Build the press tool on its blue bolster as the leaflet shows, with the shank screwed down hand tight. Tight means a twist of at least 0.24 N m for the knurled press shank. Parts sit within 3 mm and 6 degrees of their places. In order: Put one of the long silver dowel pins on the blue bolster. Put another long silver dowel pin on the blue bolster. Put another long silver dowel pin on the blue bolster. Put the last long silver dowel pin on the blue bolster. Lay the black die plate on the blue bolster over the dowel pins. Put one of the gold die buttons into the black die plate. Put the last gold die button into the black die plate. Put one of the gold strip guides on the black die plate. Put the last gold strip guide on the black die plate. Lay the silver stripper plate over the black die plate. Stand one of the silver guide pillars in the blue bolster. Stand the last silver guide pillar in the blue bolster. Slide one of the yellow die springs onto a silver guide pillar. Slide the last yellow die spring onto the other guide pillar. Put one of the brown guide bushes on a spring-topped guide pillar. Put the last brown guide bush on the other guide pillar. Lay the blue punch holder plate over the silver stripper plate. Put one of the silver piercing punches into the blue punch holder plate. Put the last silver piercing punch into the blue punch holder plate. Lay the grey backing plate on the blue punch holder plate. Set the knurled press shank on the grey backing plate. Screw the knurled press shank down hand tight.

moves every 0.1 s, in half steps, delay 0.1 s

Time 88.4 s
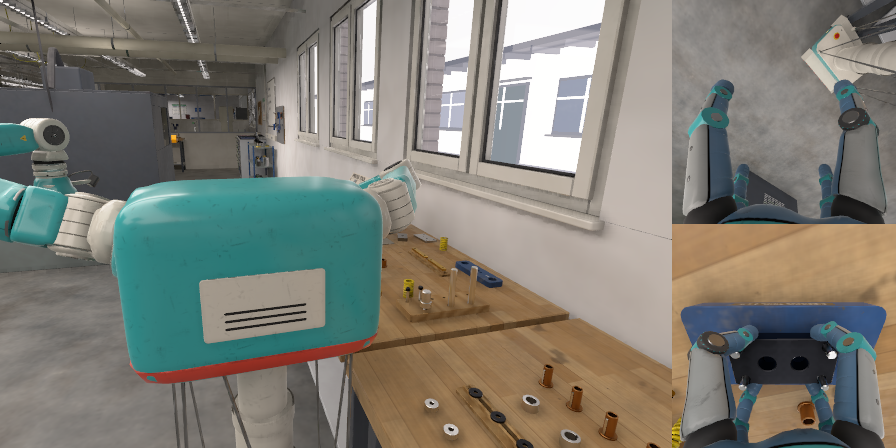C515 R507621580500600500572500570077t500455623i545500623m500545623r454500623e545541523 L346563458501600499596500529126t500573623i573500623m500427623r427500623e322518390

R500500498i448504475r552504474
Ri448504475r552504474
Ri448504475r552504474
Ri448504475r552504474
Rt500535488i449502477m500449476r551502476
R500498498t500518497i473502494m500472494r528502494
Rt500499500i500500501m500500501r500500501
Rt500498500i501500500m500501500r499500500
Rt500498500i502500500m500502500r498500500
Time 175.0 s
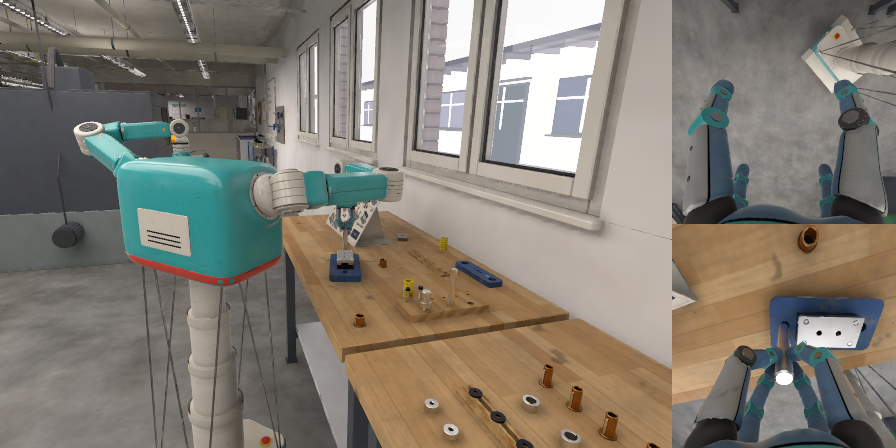C515 R508597600500600501429501430010t500489622i511500622m500513622r487500622e537546532 L351563628500600499588500452126t500573623i573500623m500427623r427500623e286518597

hold
hold
hold
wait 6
R498498500
R498502500500500502500
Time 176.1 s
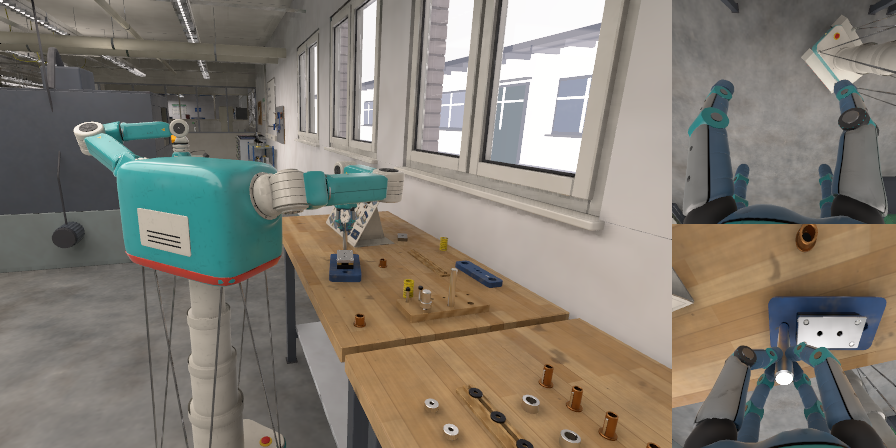C515 R508597599500600501428501430010t500489622i511500622m500513622r487500622e537546532 L351563628500600499588500452126t500573623i573500623m500427623r427500623e286518597

R498506500498500502500
R500506500498500502500
R500506498
R498506498
R498508498
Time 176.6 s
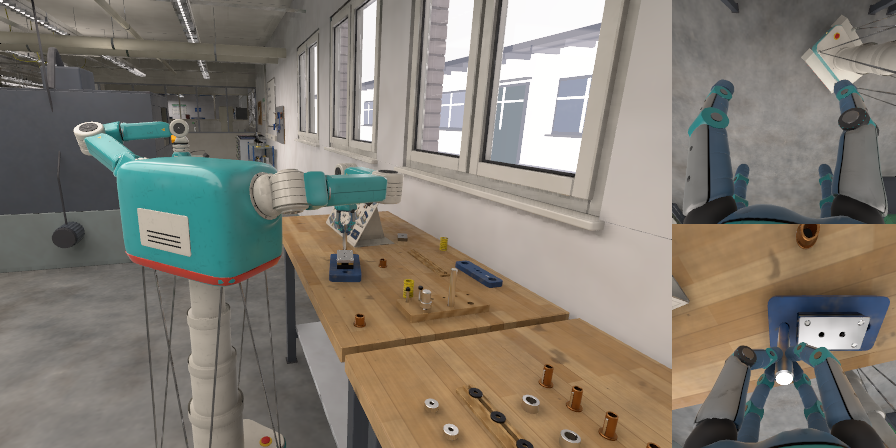C515 R508600600499600500428499430010t500489622i511500622m500513622r487500622e537548533 L351563628500600499588500452126t500573623i573500623m500427623r427500623e286518597

R498508498
R500506498
R500506500
R500506500
R498506498
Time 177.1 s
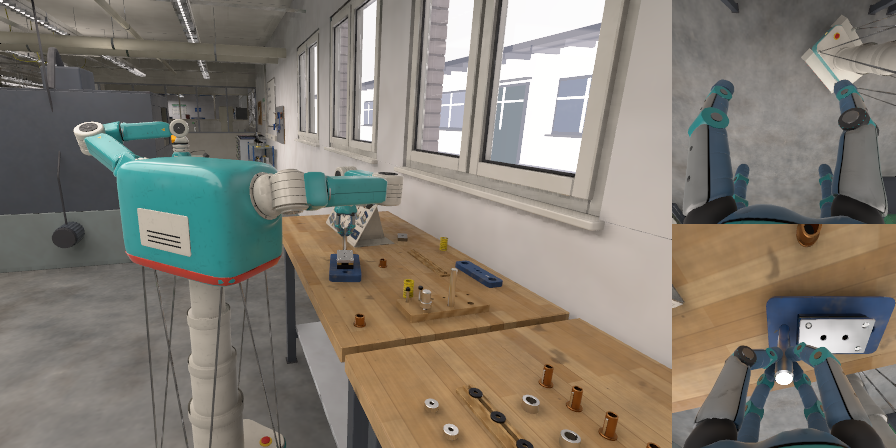C515 R508603600499600500428499430010t500489622i511500622m500513622r487500622e537549533 L351563628500600499588500452126t500573623i573500623m500427623r427500623e286518597

R498506498
R498506500t500530474m499459456
R500504500
R498496498
hold
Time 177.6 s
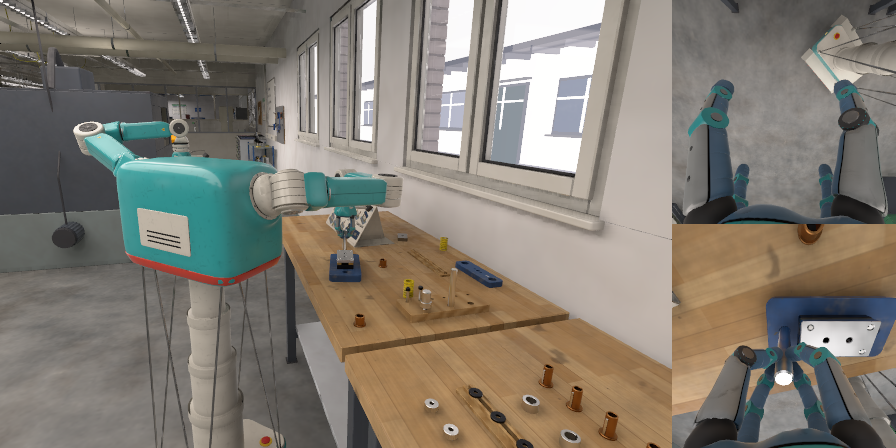C515 R508604600499600500428499430010t500489622i511500622m500513622r487500622e537550533 L351563628500600499588500452126t500573623i573500623m500427623r427500623e286518597

hold
hold
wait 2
Rt500524482i466500471m499465470r535500470
Rt500509495i486500492m500486492r514500492
Rt500499500i501500500m500501500r499500500
